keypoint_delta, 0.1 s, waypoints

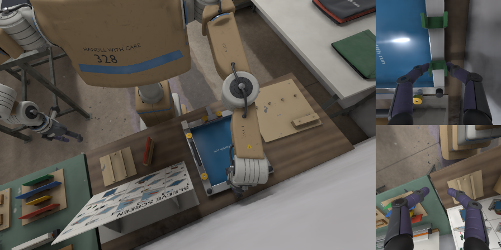R -516 675 252, 0 100 0, 100 0 -3, 37, tips 0 -27 146, 0 26 146. L 123 785 92, 0 100 1, 32 1 -95, 27, tips 0 21 146, 0 -22 146. Base. Camera 836, -6 91 41, 100 7 0

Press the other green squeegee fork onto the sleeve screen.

R500500498495500503504500503t500500500i500501500 L499508501497500512506501485t500483494i500526490 B500500500
